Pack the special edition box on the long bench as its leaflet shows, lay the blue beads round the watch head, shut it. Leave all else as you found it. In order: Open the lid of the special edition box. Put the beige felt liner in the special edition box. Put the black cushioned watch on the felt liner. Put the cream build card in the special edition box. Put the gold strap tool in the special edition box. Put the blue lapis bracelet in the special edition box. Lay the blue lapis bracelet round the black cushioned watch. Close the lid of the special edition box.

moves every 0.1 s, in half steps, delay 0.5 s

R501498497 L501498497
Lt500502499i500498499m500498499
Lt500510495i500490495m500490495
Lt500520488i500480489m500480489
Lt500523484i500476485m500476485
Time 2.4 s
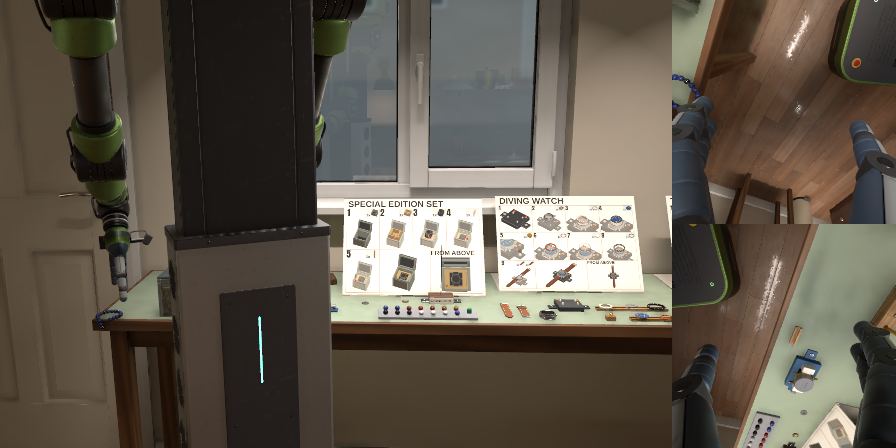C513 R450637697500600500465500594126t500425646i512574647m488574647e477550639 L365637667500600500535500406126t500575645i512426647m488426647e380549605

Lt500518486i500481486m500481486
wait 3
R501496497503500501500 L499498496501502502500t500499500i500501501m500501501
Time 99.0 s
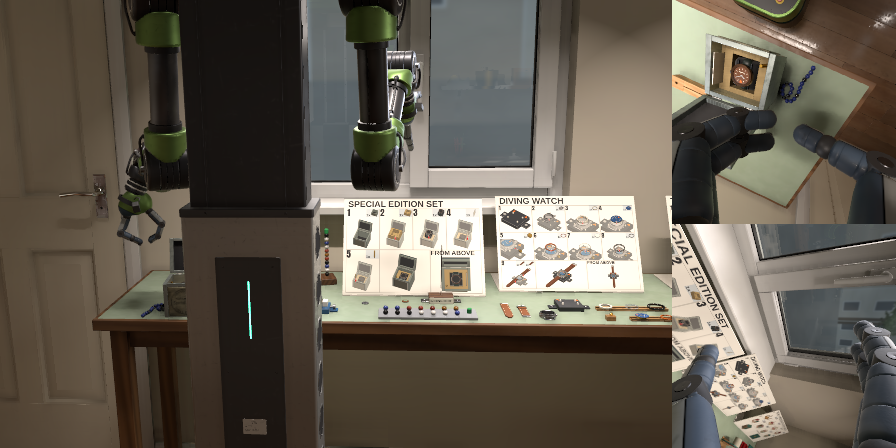C513 R553543740526536590510407535126t500425646i512574647m488574647e521561631 L367625719520598498403520485016t500518629i512484631m488484630e404560644

L500614481507560502500
L507592485507536502500
L512566487
L509544490
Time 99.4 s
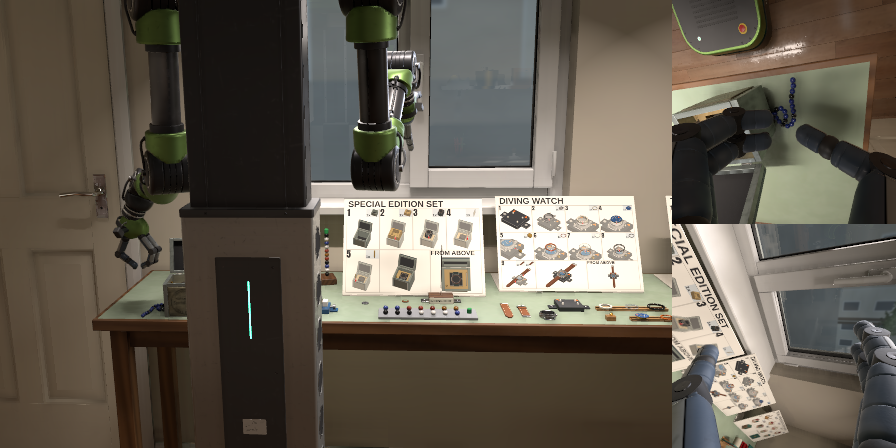C513 R553543739526536590510407535126t500425646i512574647m488574647e521561631 L364641713515599491409517538019t500519629i512482630m488482631e407561635

hold
hold
L501502497
hold
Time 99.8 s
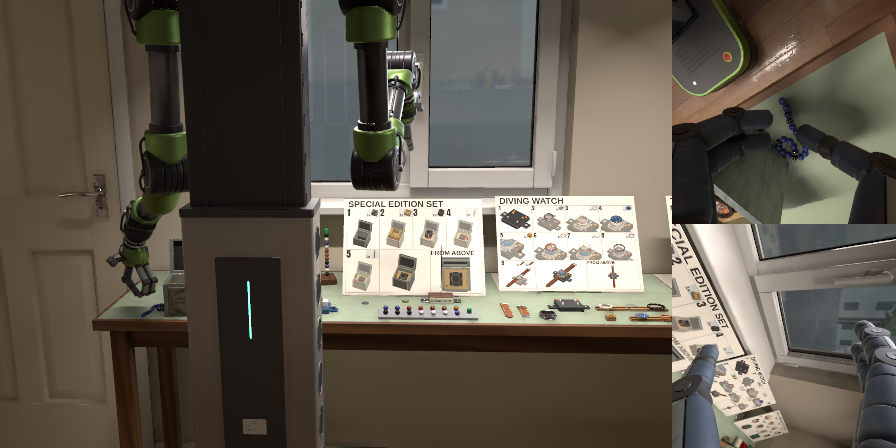C513 R552543740526536590510407535126t500425646i512574647m488574647e521561632 L364659710511599490427515567019t500519629i512482630m488482631e406561636

hold
L501510497501500502500
L501522497
L499532498501500504500
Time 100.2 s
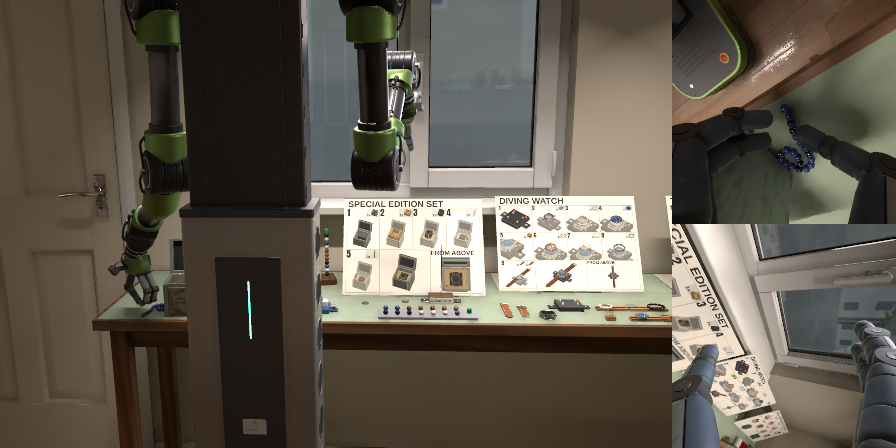C513 R553543740526536590510407535126t500425646i512574647m488574647e521561632 L365663709511599491428514568019t500519629i512482630m488482631e406561636

L499534498
L501530497
L501524497501500502500
L501516497
hold
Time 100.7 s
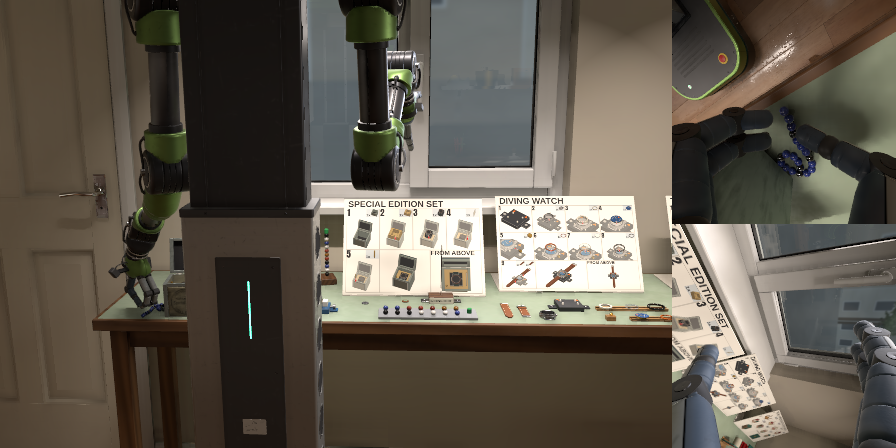C513 R553543740526536590510407535126t500425646i512574647m488574647e521561632 L365665709510599491428513568019t500519629i512482630m488482631e405561637

hold
Lt500496500i500504500m500504500
Lt500495500i500505500m500505500
Li500505500m500505500
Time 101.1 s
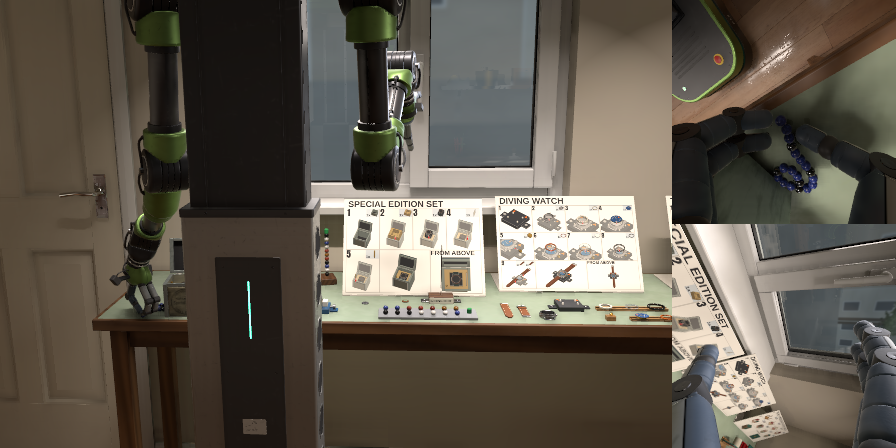C513 R553543740526536590510407535126t500425646i512574647m488574647e521561632 L365670709509599492427512568019t500519629i512482630m488482631e404561640

Lt500495500i500505500m500505500
Lt500495500i500505500m500505500
Lt500495500i500505500m500505500
Lt500495500i500505500m500505500
Lt500495500i500505500m500503500
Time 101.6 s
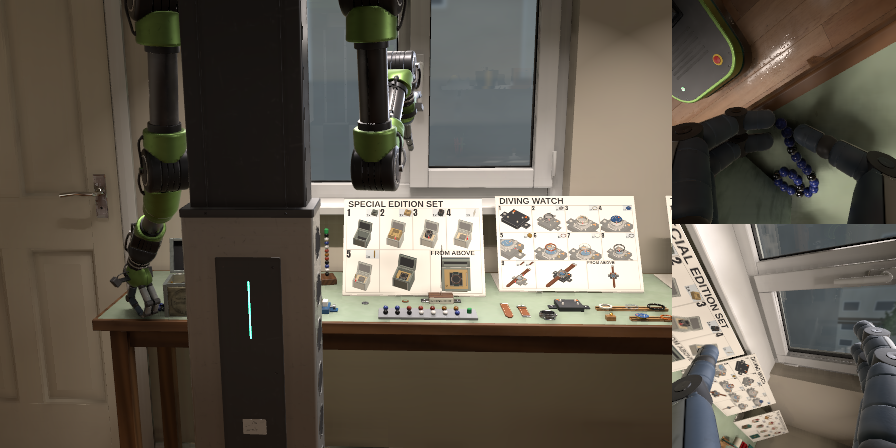C513 R553543740526536590510407535126t500425646i512574647m488574647e521561632 L365672709508599492427512568014t500516629i512485631m488485631e404561641

Lt500499499i500500499m500501498
Lt500499498i500500498m500503497
Li500500499
Lt500498499i500502500m500504499
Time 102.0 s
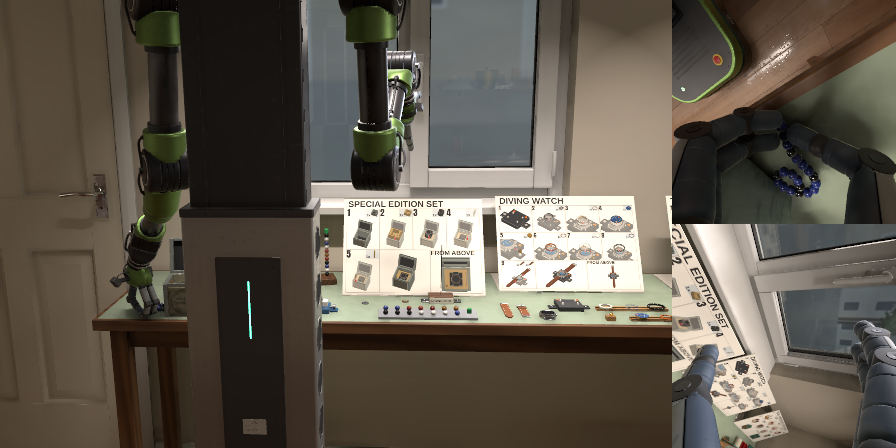C513 R553543740526536590510407535126t500425646i512574647m488574647e521561632 L365672709508599492427512568004t500511629i512490631m488490631e404561641

hold
hold
L489500498
L478500499503498501500
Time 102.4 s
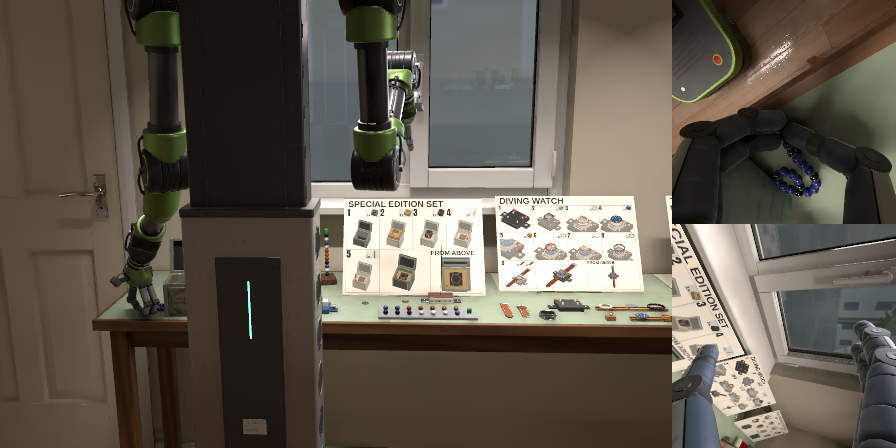C513 R553543740526536590510407535126t500425646i512574647m488574647e521561632 L365672709508599492427512568000t500509629i512493630m488491631e404561641

L470500500
L468498499
L468498499
L468498499t500498499
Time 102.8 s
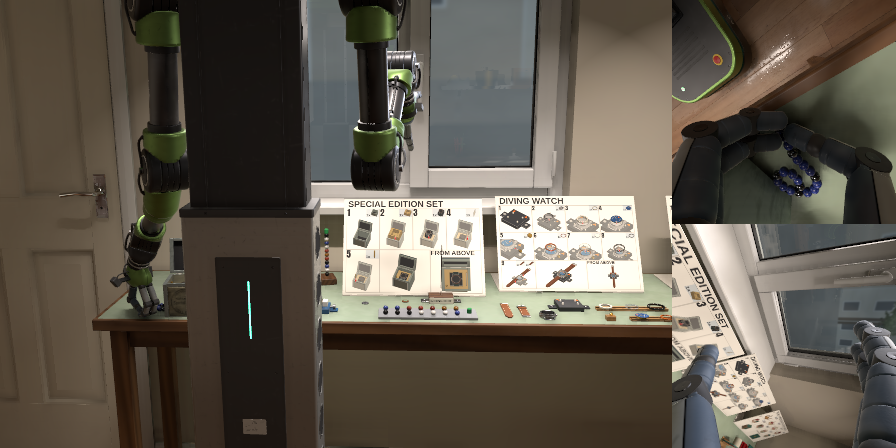C513 R553543740526536590510407535126t500425646i512574647m488574647e521561632 L365672709508599492427512568000t500509629i512494630m488492631e404561641

L470498498
L470498498
L472498499
L476498498m500502499
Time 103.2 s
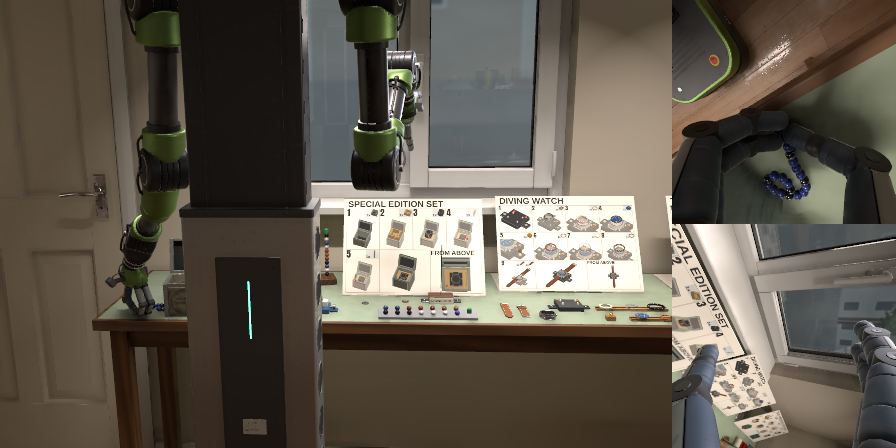C513 R553543740526536590510407535126t500425646i512574647m488574647e521561632 L361672709508599493427511567000t500508629i512495630m488492631e402561642

Lt500499500m500501500
L493498498t500501500i500499500m500499500
Lt500503500i500497500m500498500
Lt500504500i500496500m500496500
